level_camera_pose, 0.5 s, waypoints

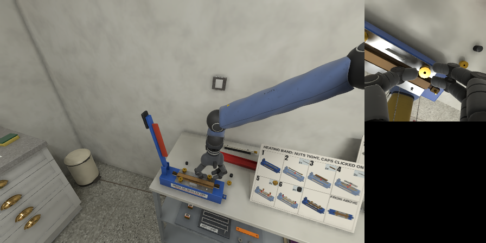R 143 683 527, 0 100 0, 99 0 13, 26, tips 0 -26 159, 15 23 160, -15 22 160. Camera 767, 0 54 84, 100 0 0
R536671382500600500599500513026t500500500i500500500m500500500

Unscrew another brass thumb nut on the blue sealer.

R536671382500600500565500424026i500501500
